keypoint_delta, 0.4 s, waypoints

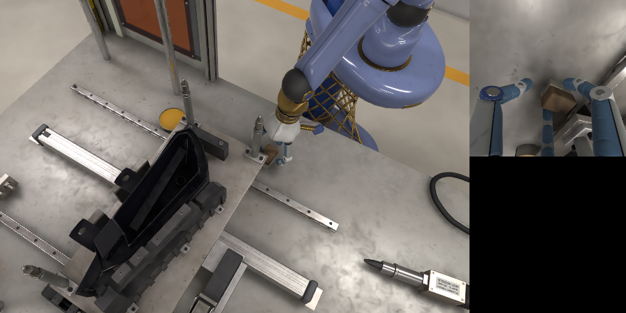R 120 836 471, -11 99 -8, -57 -13 -81, 57, tips 0 -36 147, 32 18 147, -32 18 147. Camera 1669, 2 88 47, 100 -2 0

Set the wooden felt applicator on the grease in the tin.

R500500500492498488508502512t500508500i493496500m507497500
